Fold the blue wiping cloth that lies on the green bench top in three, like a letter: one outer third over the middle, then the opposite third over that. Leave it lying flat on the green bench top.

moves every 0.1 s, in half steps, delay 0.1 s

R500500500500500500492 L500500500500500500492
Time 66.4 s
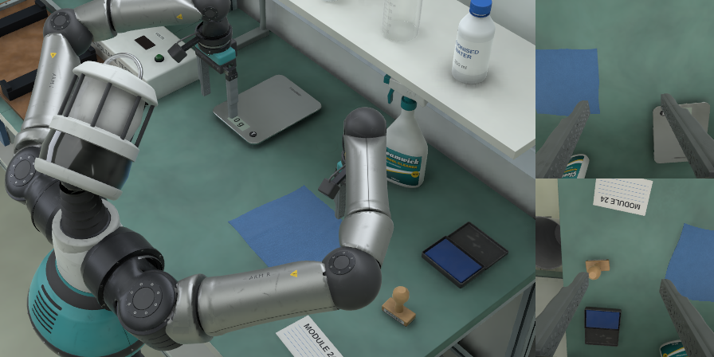C545 R531793514501600500437500578080e522745447 L468787593500600500437500578080e401739588

R493506504501510502500 L500510496498492501500
R482516512500524504488 L502524487494478501485
R475524516501534506500 L505532484492470502500
R473528517502536508493 L505536484492468502492
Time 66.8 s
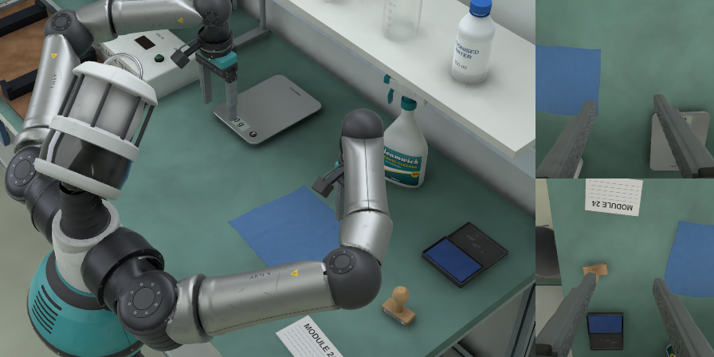C545 R528795515498600501447499585064e522745448 L468790592500600497429502571064e402740588

R475528516502536508500 L505536481491468500500
R475528516500538509493 L505536481491468500493
R473528517499538507500 L504536482491468500500
R474528519501536506494 L504536482492470502494
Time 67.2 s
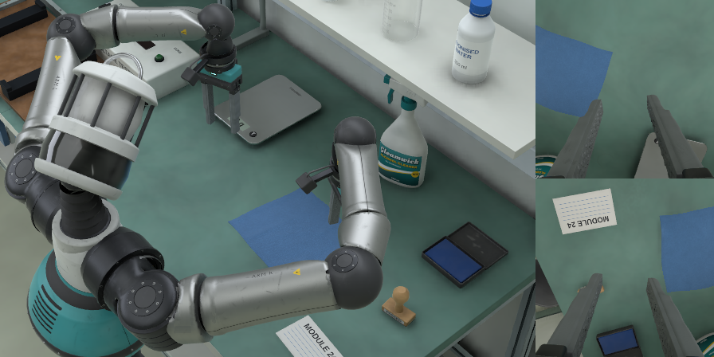C545 R523801518493600503469496595050e523748449 L469797588500600491416505554049e402743589

R473530517502536508500 L504536482492470502500
R475532516502536508494e501504502 L505536481491468500494
R475532516502536508500 L504538482491468500500e495508503
R473532517502536508495 L504538482491468500496
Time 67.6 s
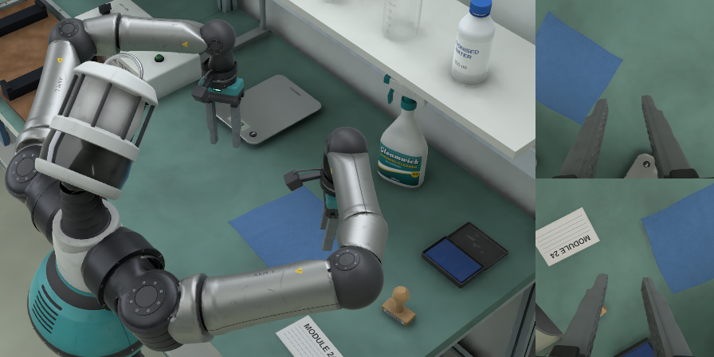C545 R517808523489599506500494600038e523749451 L470806584502599485405507529037e402746590

R475534516501536506500 L504538482492468502500
R475534516501536506497 L504540482492468502496
R474534519502536508500 L504542482491470500500
R474536519502538508495 L504542482491470500496
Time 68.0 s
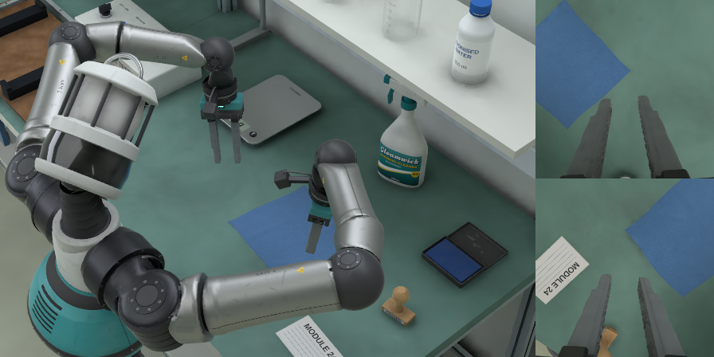C545 R511816526485598511528494596030e523752452 L471815580505598479400506505029e401748591

R475538516502538508500 L504542482492468502500
R473538517501536506500 L505542481492468502500
R473540517501536506500 L505542481491468500500
R473542517502536508500 L505544484491468500500
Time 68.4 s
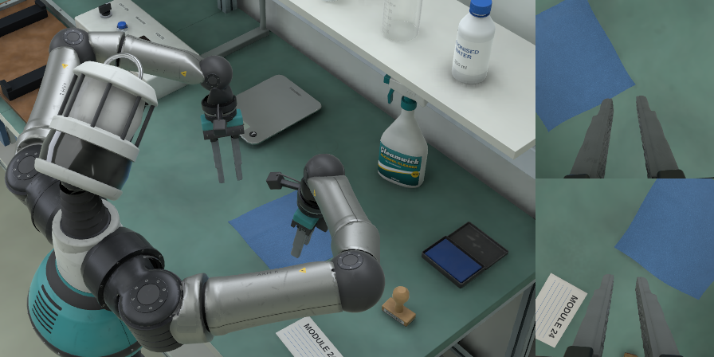C545 R505824530484597516553495584025e524755454 L473824576509596475402505481025e401752592

R475546516502536508500 L505544484491468500500
R475546516502536508500e501512513 L504546482492470502500e501512502
R473550517501538506500 L504548482492470502500e501512502
R475550516501538506500 L505548481491468500500e499518503
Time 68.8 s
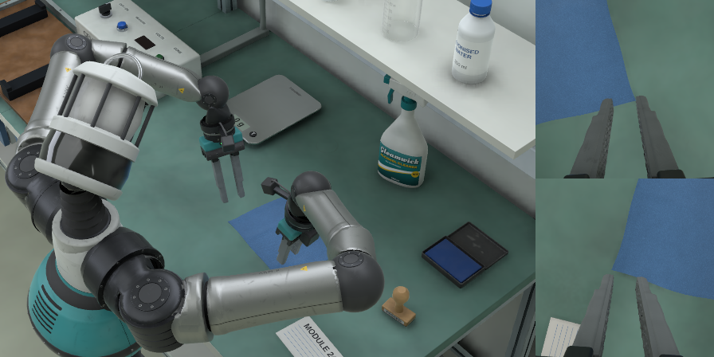C545 R500834534483596521575498567025e524759456 L474834572515595472409502458025e400756593

R482538512503528505500 L503538485494476501500e501514502
R491516505
R498502501
R500500500500500500500
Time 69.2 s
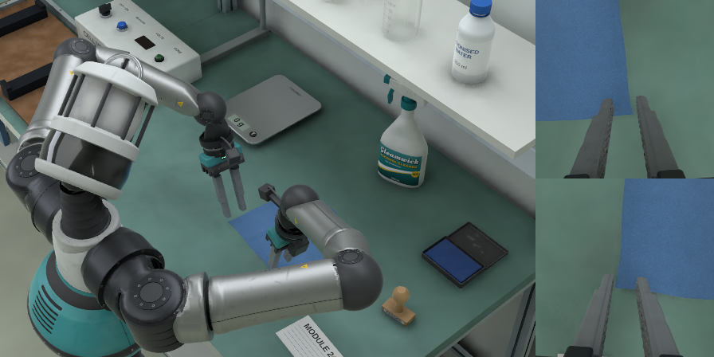C545 R496841536484595525584500554025e524761459 L474840570518594471416500446025e401759593

hold
R502512503 L505512504
R506530510 L512532509
R507540512 L514542508
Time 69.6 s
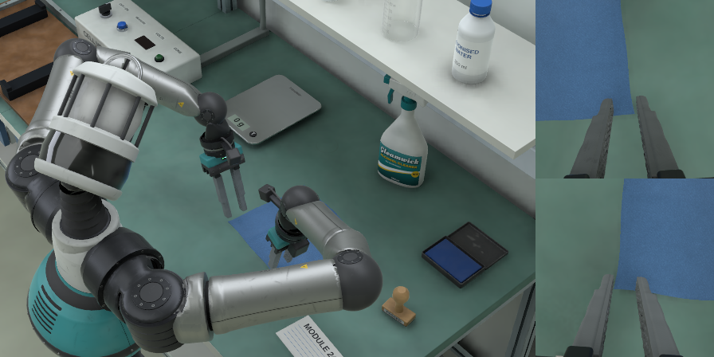C545 R496841536484595525584500554025e524762460 L475841570518594471416500446025e402759593

R505538509 L509538504
R503532501 L503530501
R499526498 L500524500
R500516500 L501516502
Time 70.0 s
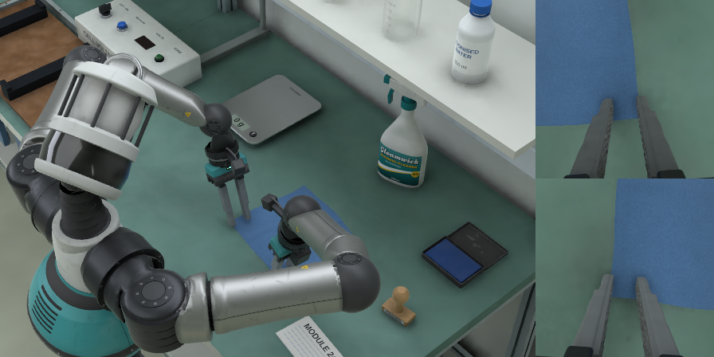C545 R497850538484595525584500554025e524767462 L476850571518594471415500447025e405763593

L498508501500498500500
hold
L498510501500500500500
hold
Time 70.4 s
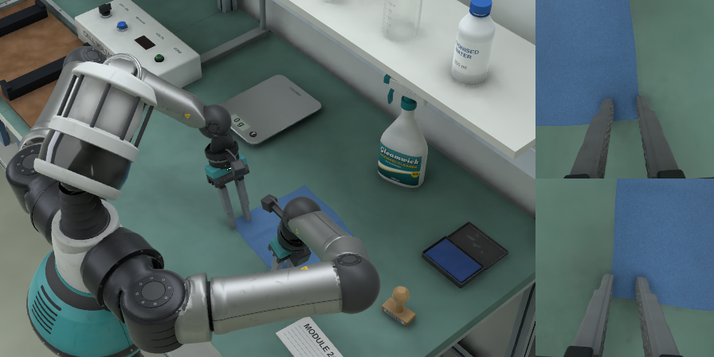C545 R497850538484595526584500554025e524767462 L477850571519594471416500446025e405764593

R500512500498500501496 L498508501501500502494
hold
R502510499497500499494 L501508502500500500490
R502508499 L501508502500500500496
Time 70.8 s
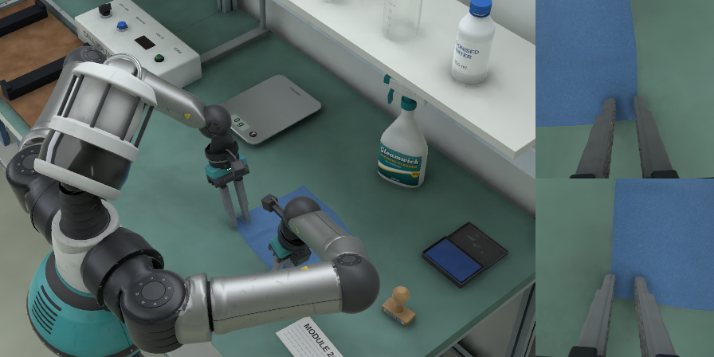C545 R497850538484595526584500554017e524767462 L477850571519594471416501446015e405764593

R502508499
R504508500500500500497 L501508502499500503497
R504508500500500500492 L502508503499500503492
R504508500498500501494 L501508502500500500493
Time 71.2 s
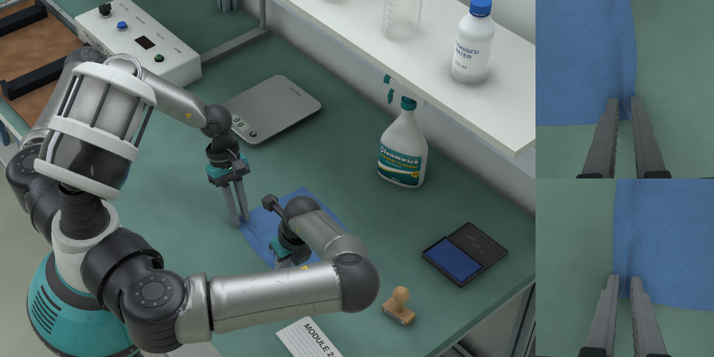C545 R498850538484595526584499554008e524767463 L477850572519594471416500446009e406764593

R503506501 L498506501
L498506501501500502495
R499506498
L497506499
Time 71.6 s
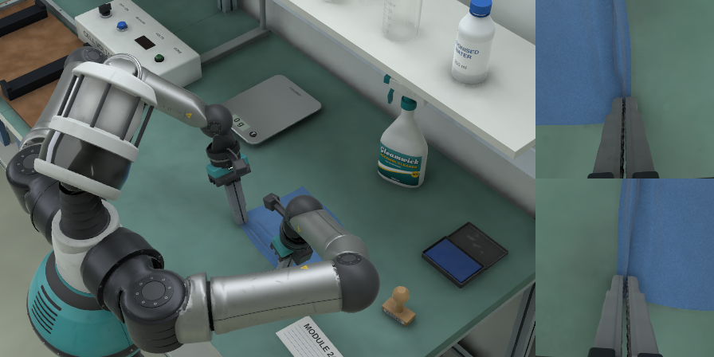C545 R498850539484595525584500554004e524767463 L477850572519594471416500446002e406764593

R498506497500500500495
R495500496 L495500498
R494490494 L491490496
R493480495 L491480496
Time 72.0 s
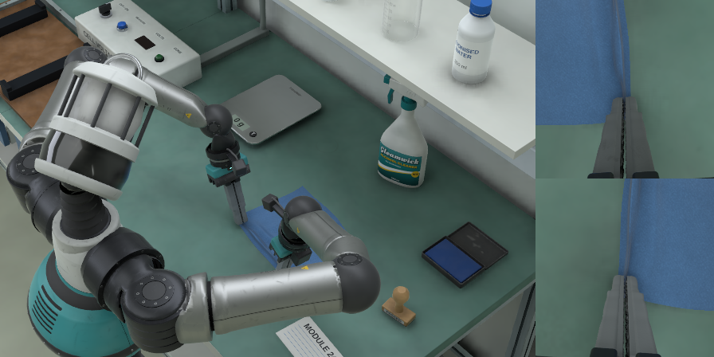C545 R498850538484595525584500554002e524767462 L477850572519594471416500446002e406764593

R493472495 L491472496
R494478497 L494478497
R496490497 L496490497
hold
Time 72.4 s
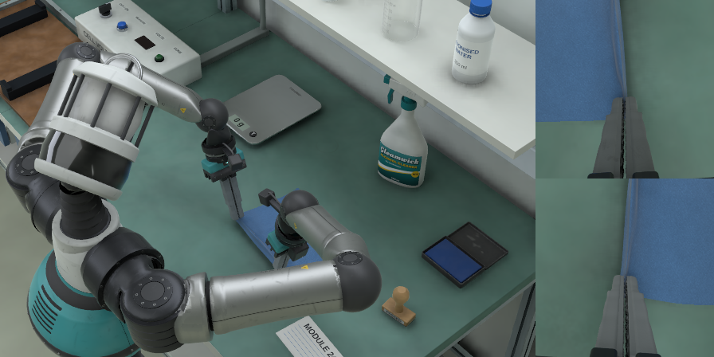C545 R496845537484595525584500554002e524765461 L475845571519594471416500446002e403762593

hold
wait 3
R472498483 L472500483e478488501
R448498469 L448498469
R461498476 L460498474
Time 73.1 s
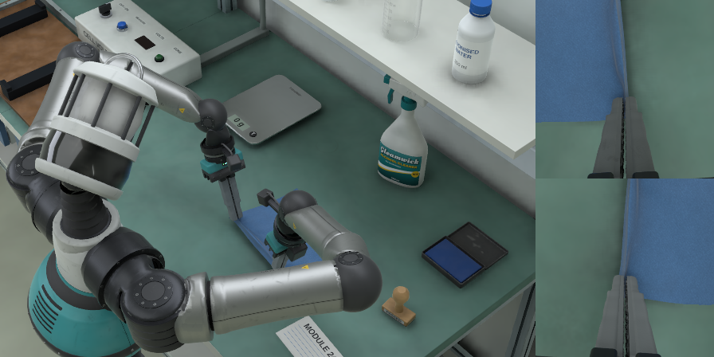C545 R494845536484595525584500554002e524764460 L473845569518594472416500446002e401761593

R486500492 L485500490
hold
R500502500
hold
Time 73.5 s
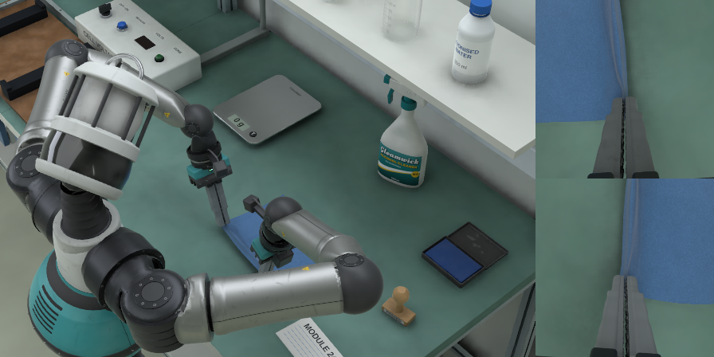C545 R489845532484595525584500554002e525764459 L468845566518594472416500446002e397760593

hold
hold
hold
hold
hold
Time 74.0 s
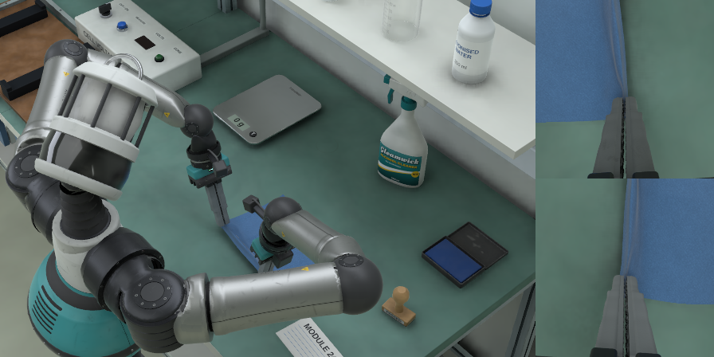C545 R489845532484595525584500554002e525764459 L468845566518594471416500446002e397760593

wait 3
R513486507495500507500 L508486507495500507500
R525472511488500516500 L519472514491500517500
R536476519485498522500 L532476521486498524500
R540488523483496528500 L539490524483498528500
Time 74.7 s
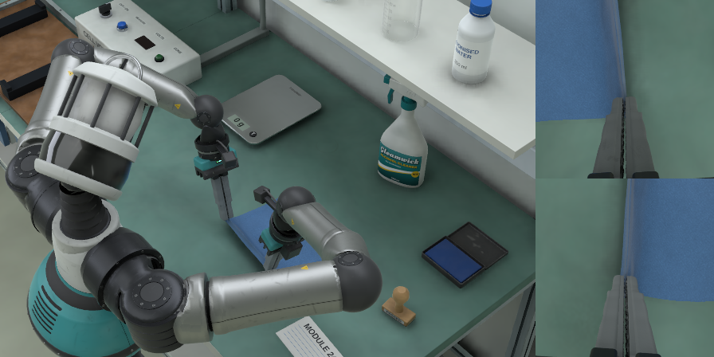C545 R492842534479595521584507554002e524763460 L470842567513594468416494446002e400759593

R539502521482498526500 L538502522485498527500
R536508519485498522500 L533508518488498523500
R528516517489498518500 L527516515489498518500
R521526513492500514500 L520526512492498514500
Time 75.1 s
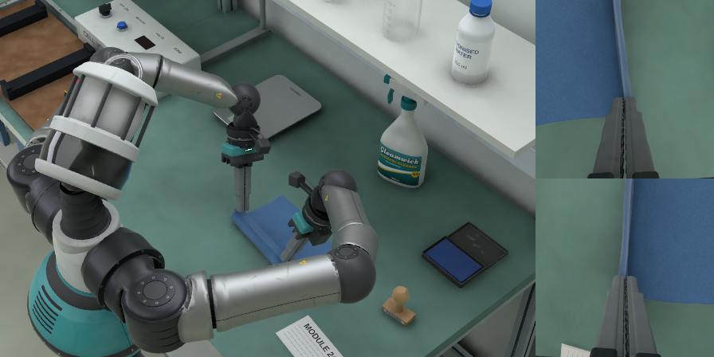C545 R500841539459591508579531553002e523769468 L479842572495589456421469447002e417763590

R517532509494500510500 L515532510494500510500
R513530507497500506511 L511530508497500506511
R506518503502500495500 L507518505503500496500
R503506501507500484521 L504506503511498487520
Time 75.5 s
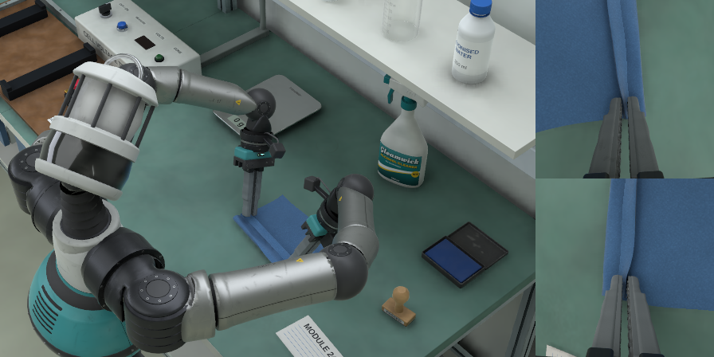C545 R504847541453588505577538552005e521775474 L481847574490587452423462448006e427770587

R503498501512500480500 L500498500514498481500
R504498503512500480517e507470480 L500496500513500479517
R504498503513500479500 L501498502513500479500
R504498503517500477511 L504498503515500478511
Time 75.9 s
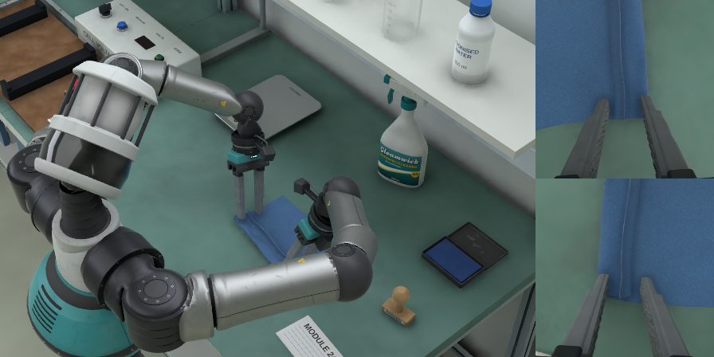C545 R504848542467593512581522555039e522771471 L482848574502592461419479445039e420766590

R503500505519500476500 L507500501515500473500
R506498515521500477500 L515496498513500470500
R508496530524500482500 L528498493506500469500
R507498542525500488500 L543498490500502470500
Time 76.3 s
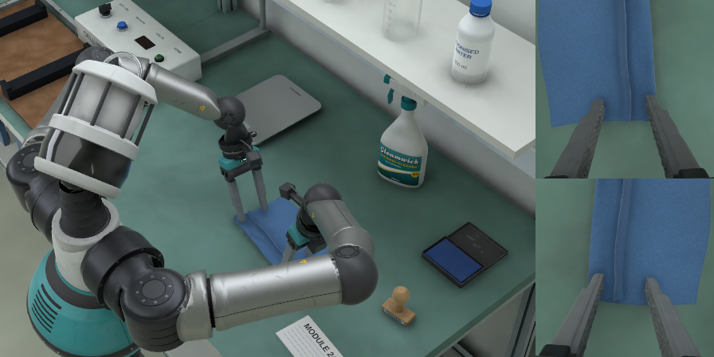C545 R505847544483595527583499556046e524767466 L484847574521593471417501444046e411763592

R513504543520500495500 L544502493495502480500
R517508539512498500500 L541506500494500490500
R518510529506498503500 L535510506495500496500
R516510516 L525510509497500499500
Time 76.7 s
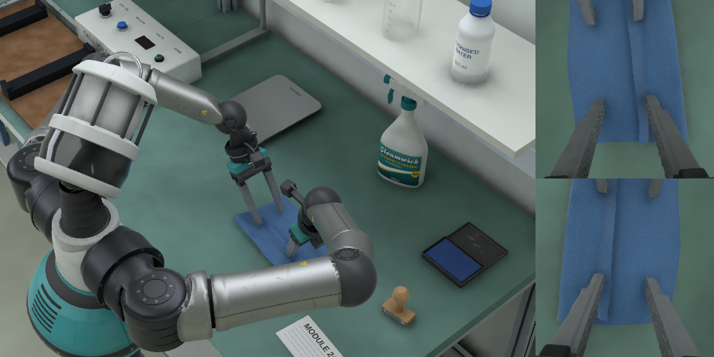C545 R508848553485591538582490556046e523769466 L493848574533589468418510444046e411767592

R509506509 L512506505
R504502503500500500497 L504500503500500500497
R508490498497500502500 L501488506498500505500
R516474496490502503491 L503472514499500510490e517480497
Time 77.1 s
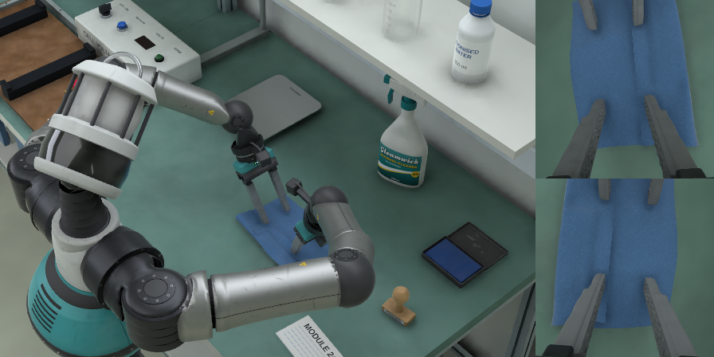C545 R510849555484591539582490556043e523771468 L496849575533589467418510444044e414769591

R530466497486502503500 L509466529502500512500
R542470497483500503490 L514472545504500516491
R552482499484500500500 L519482551507500517500
R552490499487500498500 L522490547509500511500
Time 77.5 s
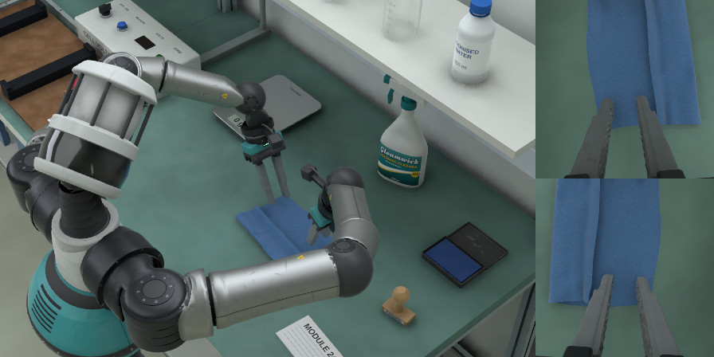C545 R517842554482594529583498556025e522768471 L498842582523592468417502444025e420766590

R534494499492500498500 L515496531506500506500
hold
hold
R500500500500500500500
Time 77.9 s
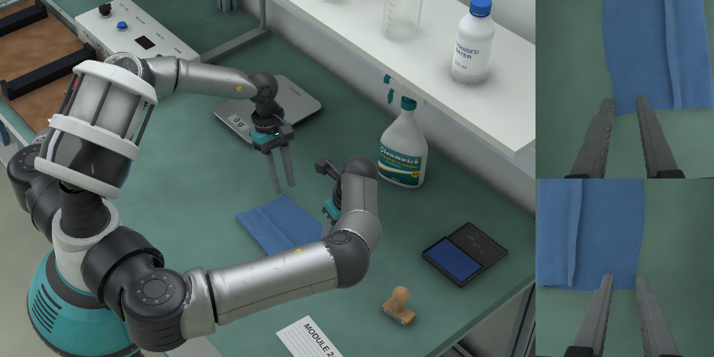C545 R523841554483596524583500556025e521768475 L500841587519594471417500444025e427766587

hold
hold
R497520502500498500500 L500520500502496499500
R495540503500496500500 L501538497
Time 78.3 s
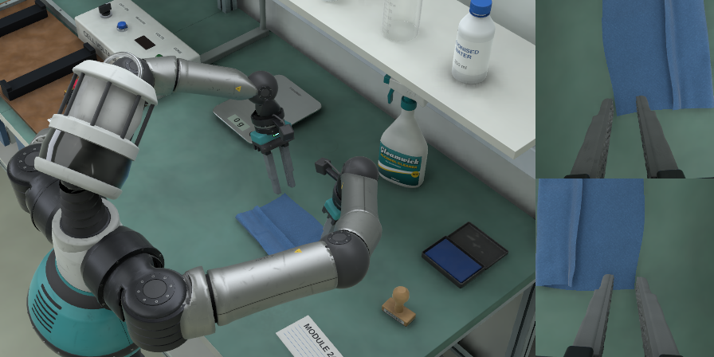C545 R523841554483596524583500556025e521768475 L500841587519594471417500444025e427766587

R497542504500496500500 L498540497500496500500
R501530502 L499530498
R500524500 L499524498
R499520498 L502520499
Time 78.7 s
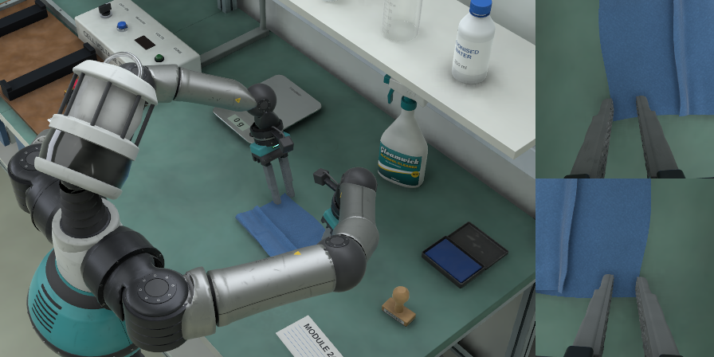C545 R523849555483595524581500558025e520772477 L500850587520594472419500442025e427770587

R499516498 L500514500
hold
hold
R499512498498500501495 L500512500499500503494
R496510497498500501490 L497510499499500503490
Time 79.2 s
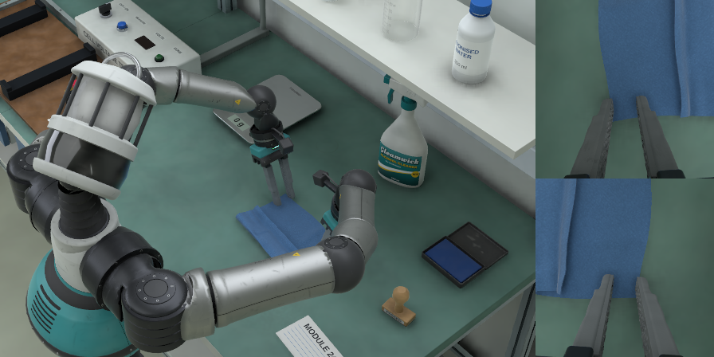C545 R523850555483595525582499558025e520773477 L500850587521594472419501442025e427770587

R496510497498500501490
L495508498500500500497
R497508495
R495508496497500499493 L496508497501502502494
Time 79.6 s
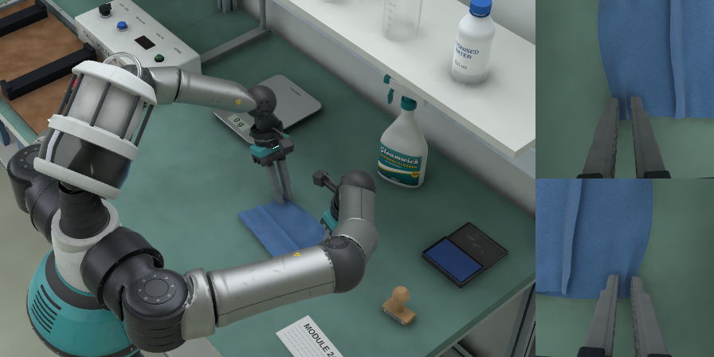C545 R522850555483595525582500558013e520773476 L500850587520594472419500442013e427770587

R495508496497500499493 L494508497501502502494
hold
R498508497498500501495 L497506499499500503495
R499508498 L498506501
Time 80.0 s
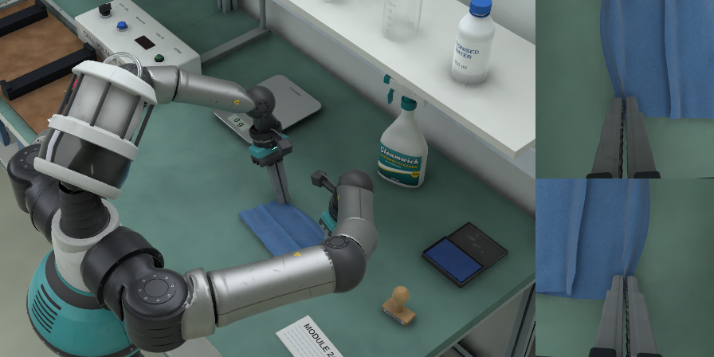C545 R522850554483596524582499558003e520773476 L500850586521594472418501442003e426770587

hold
R502506499 L501504502500500500500
R502498499 L501496502
R500488500500500500500 L498486501
